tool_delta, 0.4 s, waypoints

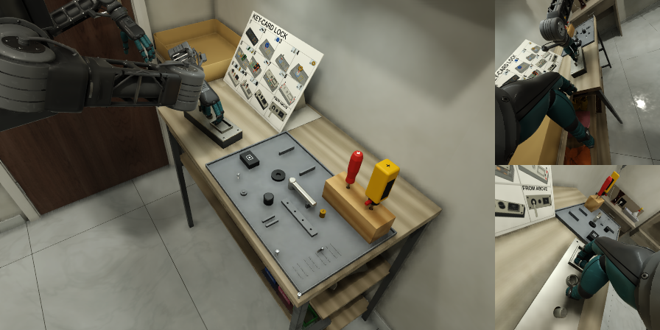R -131 730 972, 1 100 2, 69 1 -72, 55, tips 15 12 124, 23 82 125, 6 82 125, -10 40 66. L -430 630 1225, 0 100 0, -84 0 55, 96, tips 15 12 123, 21 -106 124, 4 -106 125, -13 -107 122. Base. Camera 783, 0 71 71, 100 1 0

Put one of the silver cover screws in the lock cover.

R493518458500499486501t500499500i500500500m500500500r500500500 L500500500 B500500500
